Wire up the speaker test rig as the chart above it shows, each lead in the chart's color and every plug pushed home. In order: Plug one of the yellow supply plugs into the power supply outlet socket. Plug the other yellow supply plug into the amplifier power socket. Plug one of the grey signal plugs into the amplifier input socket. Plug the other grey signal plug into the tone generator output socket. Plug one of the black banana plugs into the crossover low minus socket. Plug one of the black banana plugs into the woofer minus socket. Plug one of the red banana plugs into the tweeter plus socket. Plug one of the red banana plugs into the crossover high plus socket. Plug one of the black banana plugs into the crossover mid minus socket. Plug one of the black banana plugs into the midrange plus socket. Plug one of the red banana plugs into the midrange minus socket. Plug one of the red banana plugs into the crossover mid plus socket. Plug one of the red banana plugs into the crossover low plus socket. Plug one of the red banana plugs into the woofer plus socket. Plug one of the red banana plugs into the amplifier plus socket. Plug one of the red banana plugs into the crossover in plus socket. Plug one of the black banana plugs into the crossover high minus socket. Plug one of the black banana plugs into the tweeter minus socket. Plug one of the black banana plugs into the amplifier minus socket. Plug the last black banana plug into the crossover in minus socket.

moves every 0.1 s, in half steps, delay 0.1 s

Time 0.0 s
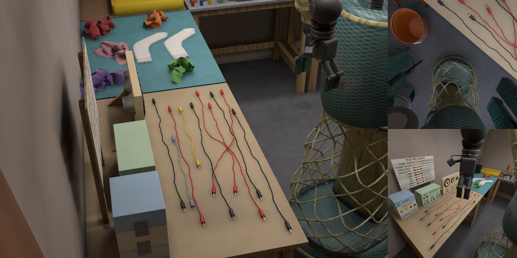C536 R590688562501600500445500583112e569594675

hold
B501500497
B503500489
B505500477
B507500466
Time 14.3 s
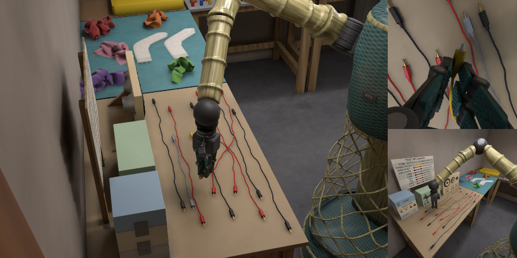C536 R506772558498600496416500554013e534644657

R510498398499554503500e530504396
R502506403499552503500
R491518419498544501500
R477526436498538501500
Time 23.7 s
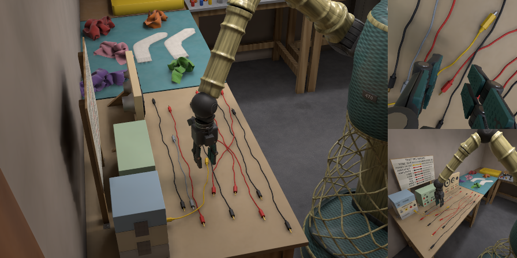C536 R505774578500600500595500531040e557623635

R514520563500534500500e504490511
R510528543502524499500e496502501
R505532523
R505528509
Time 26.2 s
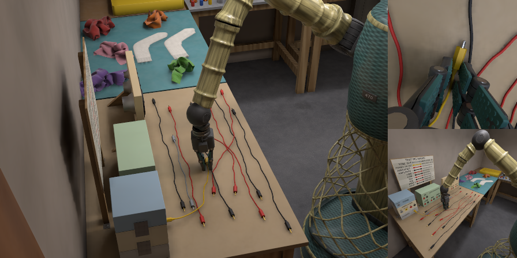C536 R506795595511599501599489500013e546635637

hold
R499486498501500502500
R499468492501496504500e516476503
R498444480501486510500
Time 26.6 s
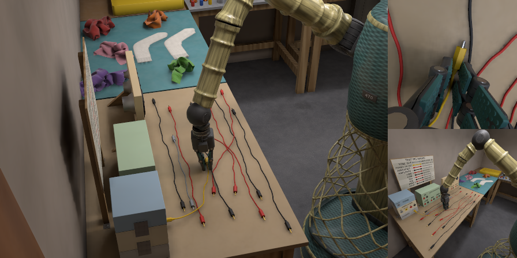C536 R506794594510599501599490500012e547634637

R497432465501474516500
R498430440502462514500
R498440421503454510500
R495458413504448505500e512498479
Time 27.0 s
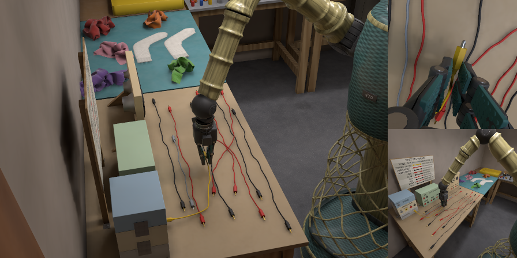C536 R506780586501600503598499519012e555625634

R497472413503446501500
R499482416502448499500
R500486416500448500500
R500490416500448500500
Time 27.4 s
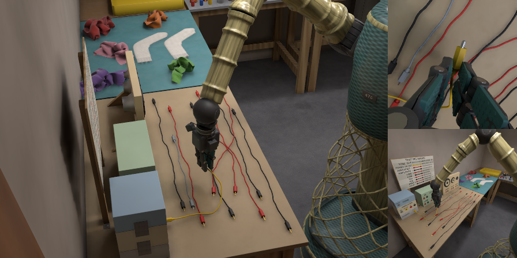C536 R505773568497600505583500556012e556626629

R500494420500448500500e482532485
R500498420498448501500e481534485
R498500421498448501500e482538483
R499500416498448501500e482542476
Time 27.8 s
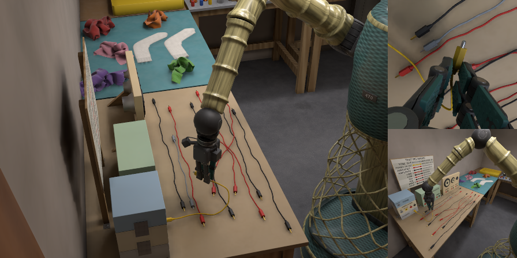C536 R505772550496600504555499584012e553633624

R496500415500448500500e481548474
R490502411500446500500
R485504408498448501500
R477506407498452501500
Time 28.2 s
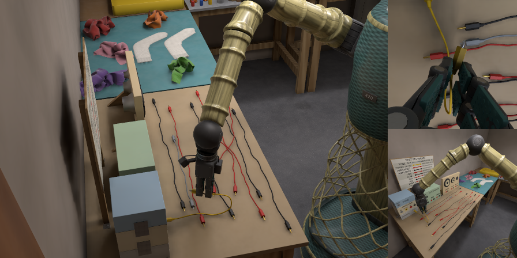C536 R504772531495600502517499599012e549644618

R467506410498454501500
R460506427498464501500
R457506451498476501500e490560474
R462502474e489544487
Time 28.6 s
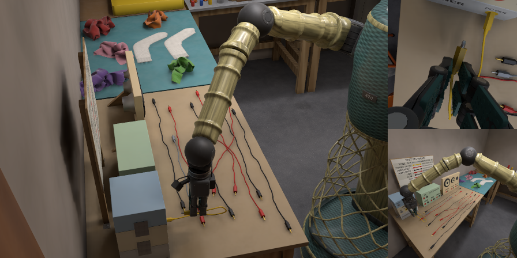C536 R497773512495600500484500599012e547660609

R470500486e493530492
R484500495499500503500
hold
R500498500
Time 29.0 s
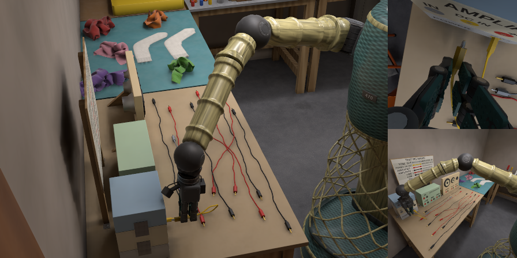C536 R490774508495600499479500598012e545667606

hold
hold
R491498497502500499500
R484496495502498499500
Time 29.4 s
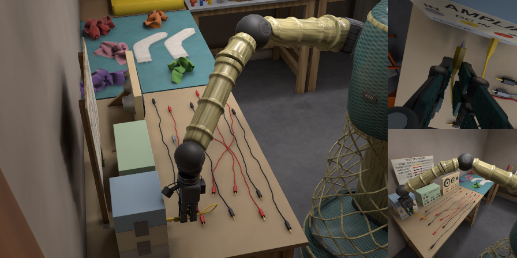C536 R490774508494600498479500598012e545667606

R479498494
R482500495
R484500497
R486498496
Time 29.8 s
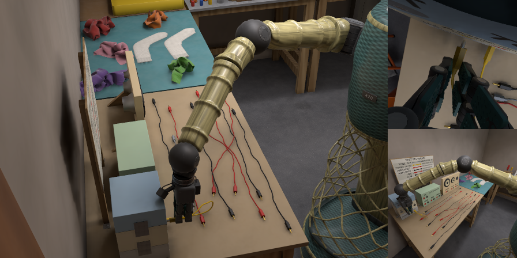C536 R486773507495600499478500598012e545671605

R489496497499500504500
R491496499499500509500
R493494498497500511500
R493492498495500512500
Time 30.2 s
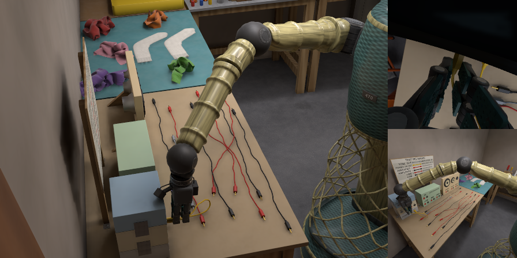C536 R485774507493600499478499598012e545671604

R493492498497500509500
hold
hold
R491496499
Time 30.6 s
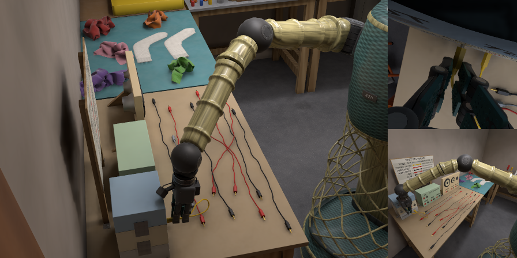C536 R484773507488599498479499598012e546669604

R489498497497498505500
R484498497497500509500
R480498496497500511500
R482498495497500509500
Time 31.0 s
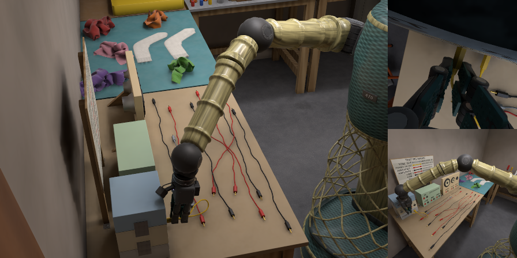C536 R483773507486599498479499598012e546668604

R482496497
hold
hold
R491498499499500504500
R499498498500500500513
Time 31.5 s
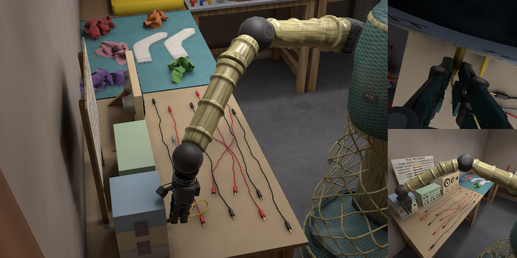C536 R483773507485599497479499598012e547668603

R500498500502500499500
hold
hold
R505496496
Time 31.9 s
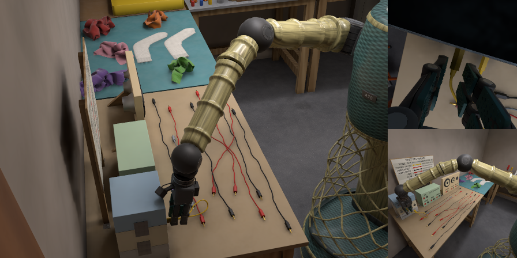C536 R483773507485599498479499598025e547668603

R511488501
R519476507500498500515
R528470514499490498500e495462529
R533472523499480496500
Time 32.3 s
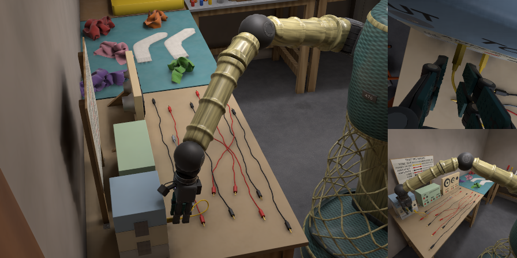C536 R485771507485599498478498598029e548664604

R537478537500466494500
R542484545503454491500
R537490551505448490500
R530496554507446489500e470490564
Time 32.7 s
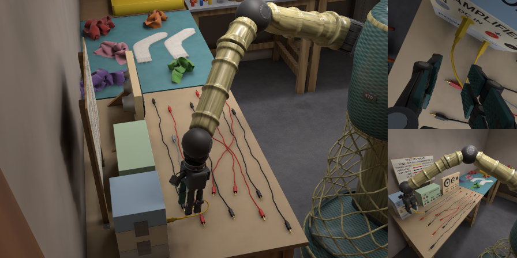C536 R493766514489599495455499589040e545655615

R521502554508446491500e469500560
R515506552506446492500e471504555
R509508554506446494500e472508551
R504510551507446496500e473510548
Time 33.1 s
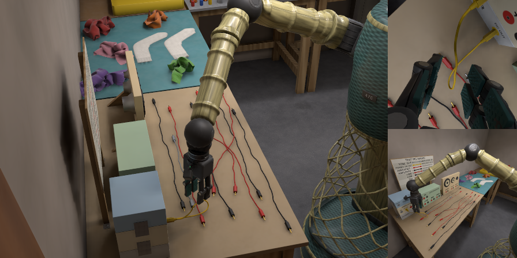C536 R498766526496600497423499564040e539653628

R498514553505446496500e473512548
R493518551503448497500e475514548
R489520550502448499500e476518550
R482524550502446499500e476522550
